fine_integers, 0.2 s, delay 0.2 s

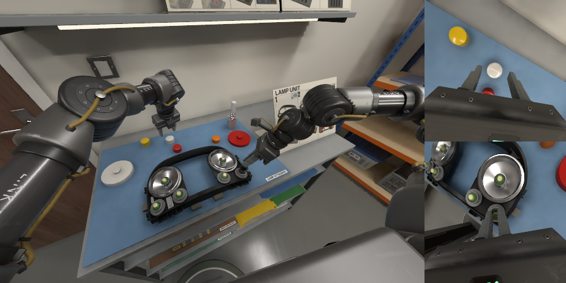R 424 -228 103, 16 50 -85, 81 -56 -17, 12. L 716 58 80, 30 15 -94, 43 -90 0, 57. Base. Head -14 43. Camera 131 -21 520, 71 -18 -68, -25 -97 0
42438,-22820,10285,-24153,-11952,-5354,1236,71559,5850,8030,-29483,-6706,-4989,5720,0,0,0,-2489,7496

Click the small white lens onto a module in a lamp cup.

42342,-22503,9964,-24087,-12050,-5327,0,71759,5781,7106,-29493,-6647,-5133,5720,-1,0,-1,-2498,7476
